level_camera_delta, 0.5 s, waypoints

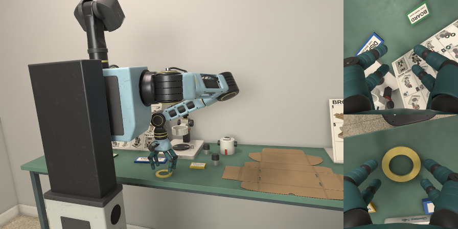R -69 445 1017, 0 100 0, -87 1 49, 69, tips 19 -42 131, 19 42 131, -19 42 131, -19 -42 131. L -299 233 1263, 0 100 0, -53 0 85, 39, tips 19 27 131, 19 -28 131, -19 -28 131, -19 27 131. Base. Camera 1262, -1 20 98, 100 7 0

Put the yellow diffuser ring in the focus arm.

R501522500500500500500t500500500i500500500m500500500r500500500 L500500500500500500499t500500500i500500500m500500500r500501500 B500500500
